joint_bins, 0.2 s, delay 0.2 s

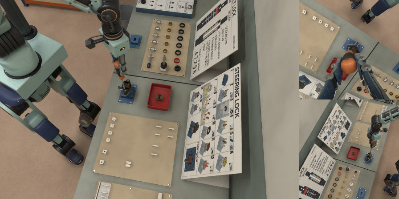R joints 12 15 42 117 -12 52 -30, 390 170 1047, 0 0 -100, -91 40 0, 31. Torso joints 398. Base. Camera 762 -244 1768, -24 42 -87, 87 50 0

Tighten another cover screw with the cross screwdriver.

114 127 112 127 133 128 212 40 128 128 128 128
